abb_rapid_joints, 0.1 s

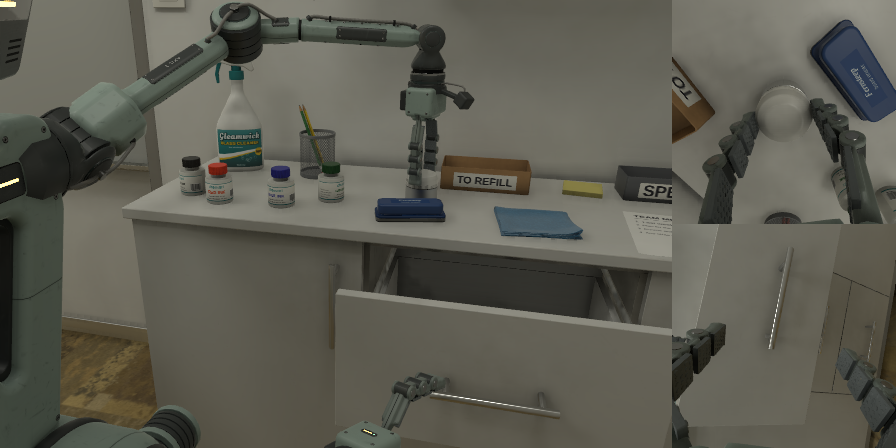R joints 65 34 -93 92 -133 -2 -77, 627 96 98, 44 86 -25, 0 -27 -96, 116. L joints -39 126 22 58 125 -86 -30, 550 595 286, 1 0 -100, -27 -96 0, 61. Torso joints 206. Camera 647 -466 577, -23 91 -36, 97 25 0
T_ROB_R: MoveAbsJ [64.6,33.8,-93.1,92.2,-133.2,-1.7,-76.5], vmax, fine, tool0;
T_ROB_R: g_MoveTo 116.0;
T_ROB_L: MoveAbsJ [-39.0,125.5,21.8,58.1,124.7,-86.3,-29.7], vmax, fine, tool0;
T_ROB_L: g_MoveTo 60.6;
Set_torso [205.6];

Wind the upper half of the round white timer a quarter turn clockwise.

T_ROB_R: MoveAbsJ [64.7,33.7,-93.2,92.1,-133.1,-1.7,-76.5], vmax, fine, tool0;
T_ROB_L: MoveAbsJ [-41.0,124.3,25.4,57.8,122.3,-87.4,-53.4], vmax, fine, tool0;
T_ROB_L: g_MoveTo 51.3;
